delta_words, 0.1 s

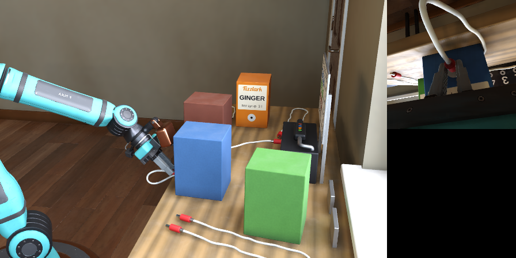R -86 664 1315, 69 69 -21, 29 0 96, 16. Base. Camera 717, -1 37 93, 100 2 0

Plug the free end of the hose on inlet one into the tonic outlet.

R right 13 near 3 tipaway 0 close 16 B500500500
